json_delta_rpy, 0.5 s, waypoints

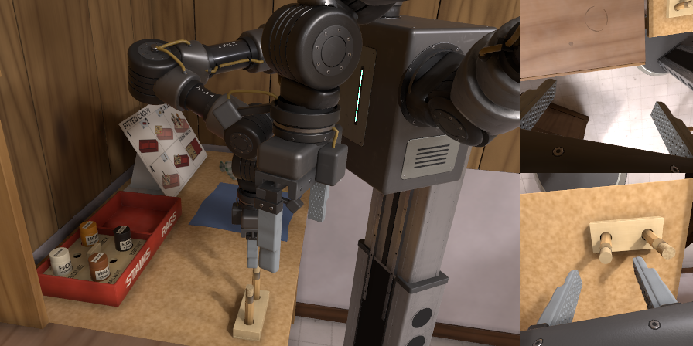R 284 -21 147, 0 0 -100, 41 91 0, 60. L 370 310 419, 0 0 -100, -81 -59 0, 110. Base. Camera 572 669 683, -36 -83 -42, -92 38 3

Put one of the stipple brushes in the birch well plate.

{"right": {"position": {"x": -8.7, "y": 4.0, "z": -50.6}, "grip": 0.34}, "left": {"position": {"x": 0.3, "y": -0.2, "z": 0.0}}, "base": {"forward": 0.1, "left": 0.0, "turn_left": 0.0}}
